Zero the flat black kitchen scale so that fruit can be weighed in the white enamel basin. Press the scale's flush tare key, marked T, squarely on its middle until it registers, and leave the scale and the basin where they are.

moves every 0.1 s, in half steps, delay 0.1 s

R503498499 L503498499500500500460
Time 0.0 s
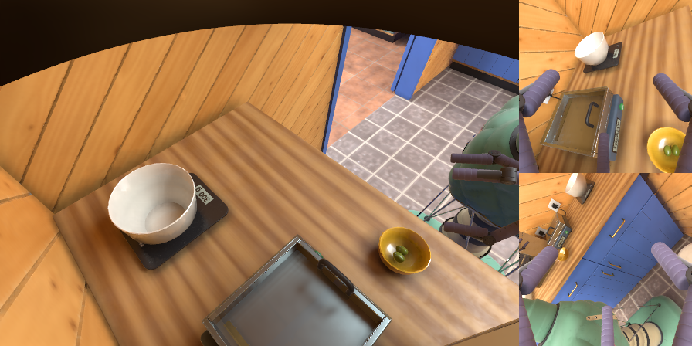C551 R624589481424540449458530586102e720510465 L559582308414531540543505590102e629497338

L491500505500504496460
L474502512496508489460
L449508524492516480500
L426512536489522472500
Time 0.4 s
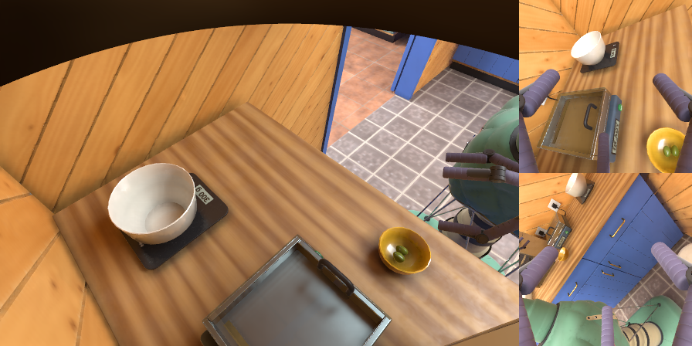C551 R624589481424540449458530586102e720510465 L555583310417536543547504588097e630497338

L409518547486528469460
L398520556483530465460
L393522562481530466460
R503496499 L389524567479530470460
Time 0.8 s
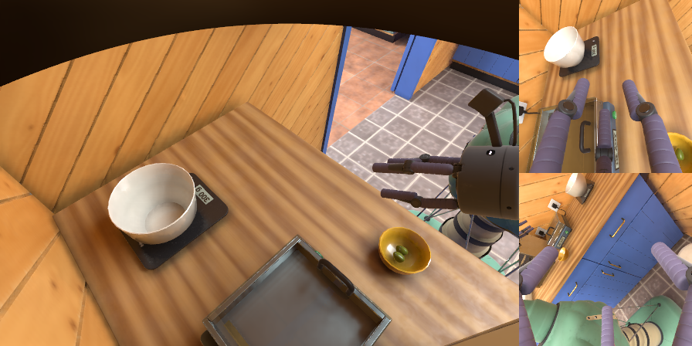C551 R624589481424540449458530586102e720510465 L539587319434555552562501578031e628498333

L389524571479530474468
L388526573478528476500
L389528576476526480500
L391530576475524482500
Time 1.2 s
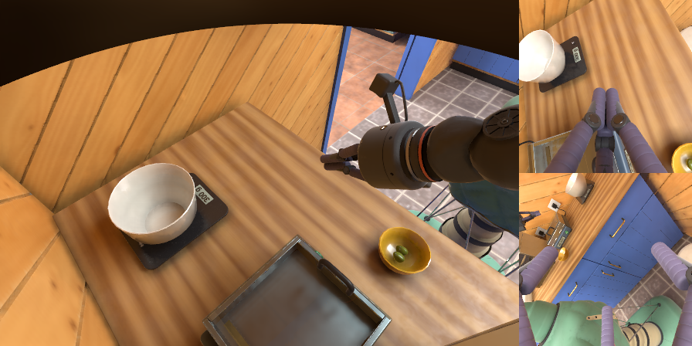C551 R624589481424540449458530586102e720510465 L520592331453570554575499566002e616502328

L391534576476524486500
L392536577475522488500
L392540577473522492500
L393542576470520493500
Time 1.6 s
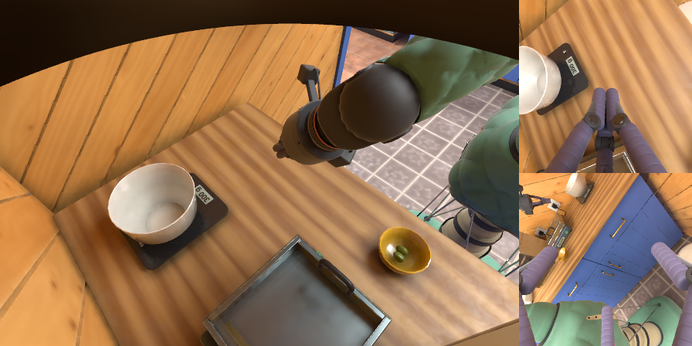C551 R624589481424540449458530586102e720510465 L501598344467581548583502555002e599511328

L394544574469518496500
L395548572467514500500
L395554567463512503500
L395560563463510504500
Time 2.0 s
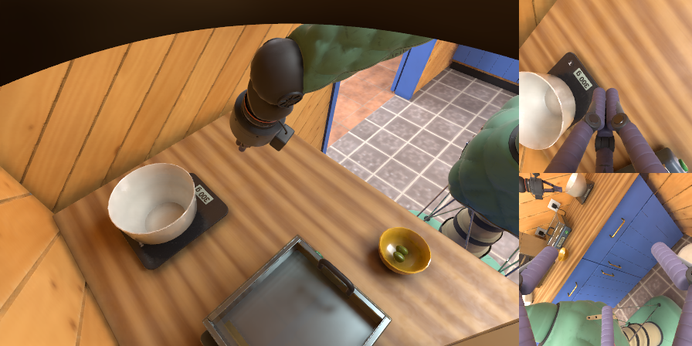C551 R624589481424540449458530586102e720510465 L483607356473590535589509546002e582523335

L396568557459506507500
L397574549455502510500
L402578538452498513500
L411580524451494514500
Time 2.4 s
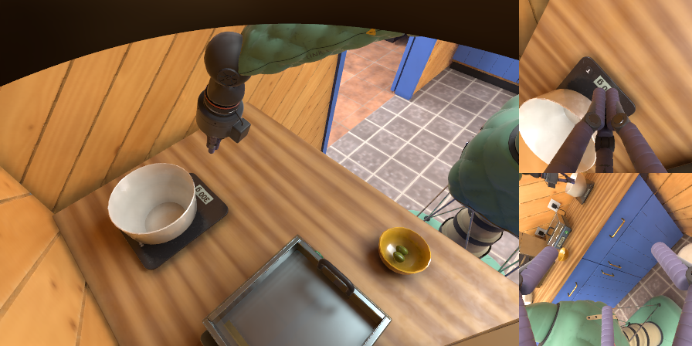C551 R624589481424540449458530586102e720510465 L463621365470595509589524539002e568541347

L422578510453490515500
L435574498457488515500
L450564489463486513500
L464552487470488512500
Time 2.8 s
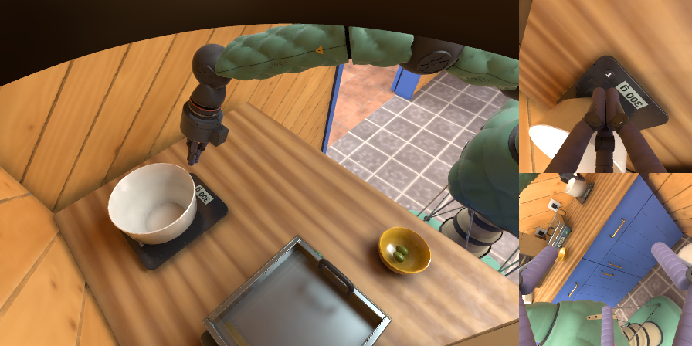C551 R624589481424540449458530586102e720510465 L452633365463592485584540537002e560560358

L479534488478490509500
hold
L501504494
hold
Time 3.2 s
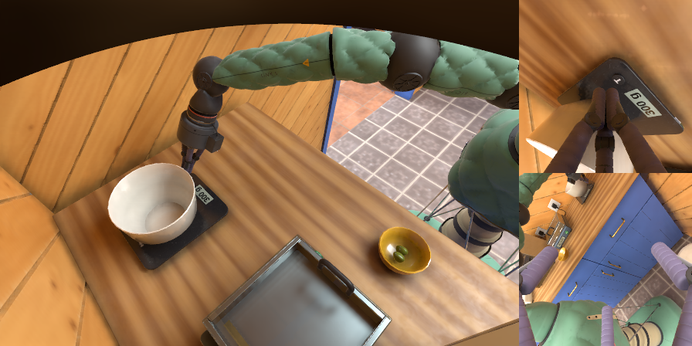C551 R624589481424540449458530586102e720510465 L449637364461589477582545536002e558567362

L505498498
hold
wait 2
L505494498
L507492499
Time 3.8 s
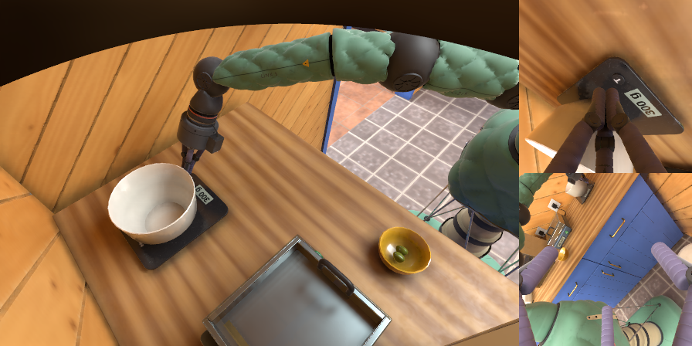C551 R624589481424540449458530586102e720510465 L449637364461589477582545536002e558567362

L507492499
hold
hold
hold
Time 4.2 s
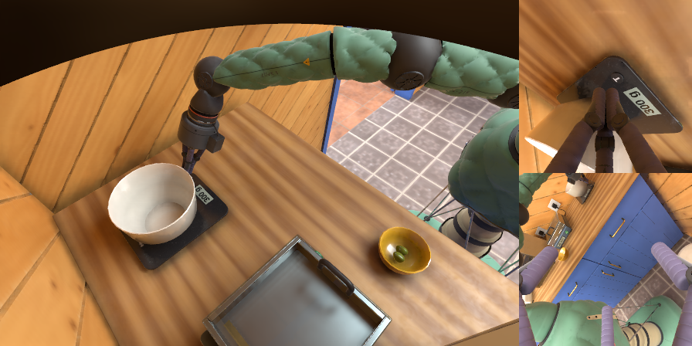C551 R624589481424540449458530586102e720510465 L450637364461589477582545536002e558566361

L504496497
L500500496
L499502493
L497506492
L499508493
L499506493
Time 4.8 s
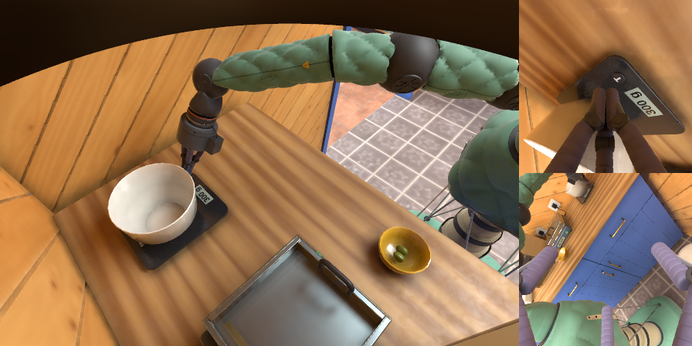C551 R624589481424540449458530586102e720510465 L449638363461589477582545536002e558569361

L499506493
L498508495
L500510496
L502510496
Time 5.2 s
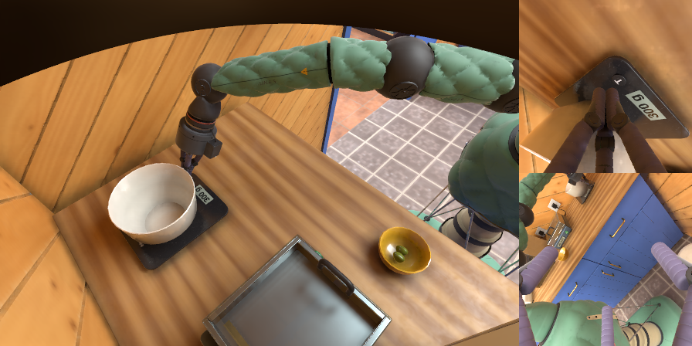C551 R624589481424540449458530586102e720510465 L448640362461589477582545536002e557572362

L504510497
L503510499
L504508500
L504510500
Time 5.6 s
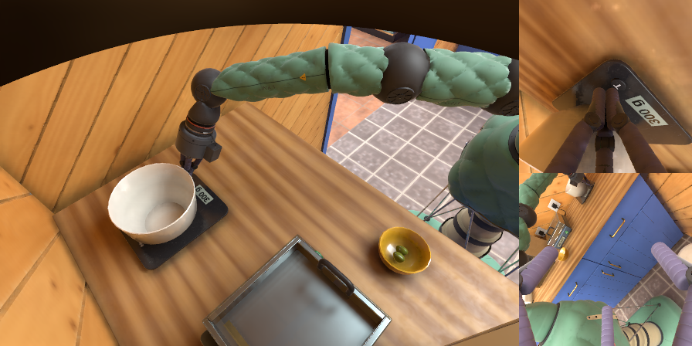C551 R624589481424540449458530586102e720510465 L448643362461589477582545536002e557574362

L504510500
L505510498
L505510498
hold
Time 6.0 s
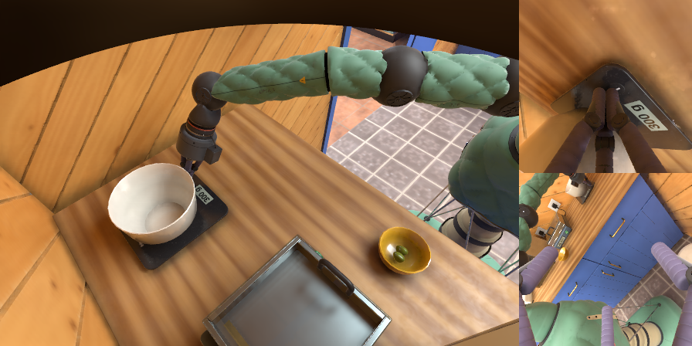C551 R624589481424540449458530586102e720510465 L448644362461589477581545536002e557575362

L504496500
hold
hold
hold
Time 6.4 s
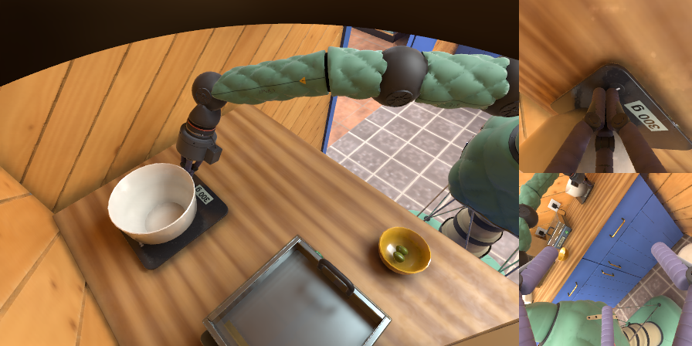C551 R624589481424540449458530586102e720510465 L448643362461589477582545536002e557575362

hold
hold
L506486501
L512472503
L521454508
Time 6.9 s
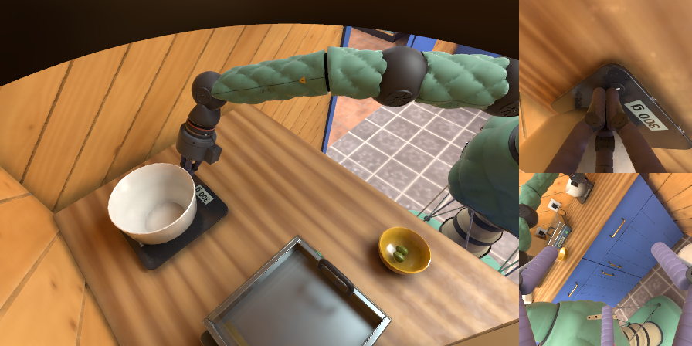C551 R624589481424540449458530586102e720510465 L448643362461589477582545536002e557573362

L531438515500500500540
L545430521500500500540
L557428529500500500540
L563430535500500500540
